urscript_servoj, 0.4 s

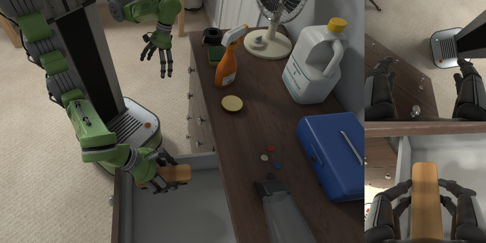R joints 18 12 50 45 67 -105 65, 673 -240 835, 45 44 -78, 70 -71 0, 47, tips 19 -31 146, 18 32 146, -18 28 146, -18 -27 145. L joints -2 -61 85 95 131 164 107, 309 98 847, -4 -37 -93, -98 20 -3, 126, tips 18 74 147, 18 -74 147, -18 -74 147, -18 74 147. Torso joints 600. Camera 887 -457 1505, -37 48 -80, 79 62 0
servoj([0.3096, 0.2084, 0.8741, 0.7896, 1.1733, -1.8403, 1.1431]) # right
rq_move(160) # right
set_thumb([0.019, -0.031, 0.146]) # right
set_index([0.018, 0.032, 0.146]) # right
set_middle([-0.018, 0.028, 0.146]) # right
set_ring([-0.018, -0.027, 0.145]) # right
servoj([-0.0265, -1.0725, 1.4846, 1.6553, 2.2785, 2.8637, 1.8700]) # left
rq_move(0) # left
set_thumb([0.018, 0.074, 0.147]) # left
set_index([0.018, -0.074, 0.147]) # left
set_middle([-0.018, -0.074, 0.147]) # left
set_ring([-0.018, 0.074, 0.147]) # left
set_torso([0.600])

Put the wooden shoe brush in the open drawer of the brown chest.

servoj([0.3102, 0.2222, 0.7230, 0.7616, 1.0985, -1.6517, 0.9648]) # right
rq_move(190) # right
set_thumb([0.019, -0.001, 0.135]) # right
set_index([0.018, -0.010, 0.128]) # right
set_middle([-0.018, -0.009, 0.130]) # right
set_ring([-0.018, 0.008, 0.130]) # right
